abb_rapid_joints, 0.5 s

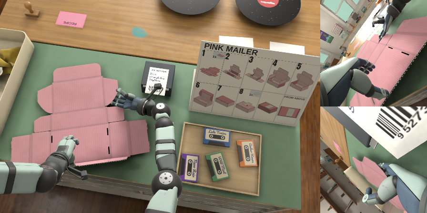R joints 70 20 85 29 0 -54 72, 710 -91 82, 37 84 40, 16 36 -92, 81, tips 14 17 91, 21 112 91, 4 114 97, -13 110 93. L joints 127 2 53 118 57 17 21, 465 29 87, 0 0 -100, -100 -2 0, 66, tips 13 0 105, 17 -78 106, 4 -79 105, -10 -79 102. Torso joints 680. Base. Camera 224 -263 1100, 38 0 -92, 1 -100 1
T_ROB_R: MoveAbsJ [70.4,19.8,84.9,29.1,0.0,-53.8,72.5], vmax, fine, tool0;
T_ROB_R: g_MoveTo 80.6;
T_ROB_R: Set_thumb [13.9,17.4,90.6];
T_ROB_R: Set_index [21.1,111.7,90.9];
T_ROB_R: Set_middle [3.6,114.5,97.3];
T_ROB_R: Set_ring [-12.8,110.2,92.6];
T_ROB_L: MoveAbsJ [126.8,2.2,52.7,117.6,57.0,16.6,21.3], vmax, fine, tool0;
T_ROB_L: g_MoveTo 65.8;
T_ROB_L: Set_thumb [12.5,0.0,104.6];
T_ROB_L: Set_index [17.5,-78.2,105.6];
T_ROB_L: Set_middle [3.7,-78.7,105.1];
T_ROB_L: Set_ring [-10.5,-78.9,102.2];
Set_torso [680.2];
Set_base [0.0,0.0,0.0];

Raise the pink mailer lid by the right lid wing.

T_ROB_R: Set_thumb [13.1,17.7,91.0];
T_ROB_R: Set_index [21.1,111.5,91.1];
T_ROB_R: Set_middle [3.6,113.8,97.8];
T_ROB_R: Set_ring [-13.5,109.9,92.2];
T_ROB_L: MoveAbsJ [125.8,2.1,52.1,112.9,54.9,15.2,17.0], vmax, fine, tool0;
T_ROB_L: g_MoveTo 65.5;
T_ROB_L: Set_thumb [12.3,0.0,104.5];
T_ROB_L: Set_index [17.4,-77.6,105.5];
T_ROB_L: Set_middle [3.7,-77.8,105.1];
T_ROB_L: Set_ring [-10.4,-78.7,102.0];
Set_base [-0.1,0.0,0.0];
